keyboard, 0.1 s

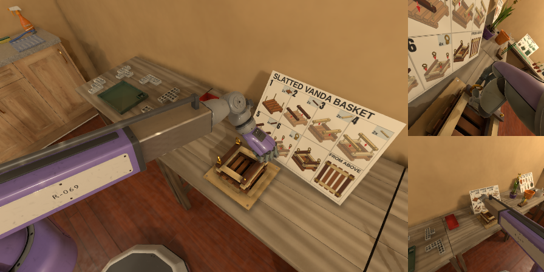R 122 605 439, -1 100 0, 79 1 -61, 0, tips 17 38 104, 19 59 104, 6 36 87, -9 32 78, -18 32 70. Base. Camera 1485, -10 73 68, 99 14 0

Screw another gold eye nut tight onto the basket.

> d1 q12 thumb 0 -2 0 index -1 2 1
